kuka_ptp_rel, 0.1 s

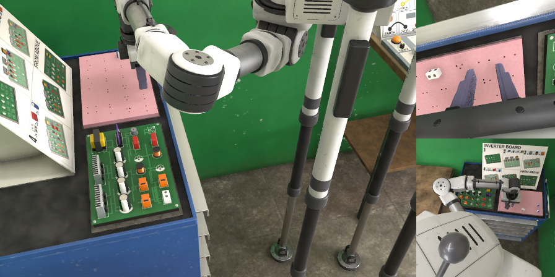R joints -68 105 81 133 -107 -86 -85, 580 -6 1032, 0 0 -100, -32 95 0, 32. Torso joints 690. Base. Camera 308 914 1732, 8 -71 -70, -100 -10 -2

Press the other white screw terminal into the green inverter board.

PTP_REL {A1 2.53, A2 0.36, A3 0.31, A4 -1.16, A5 -0.16, A6 0.12, A7 -1.32}
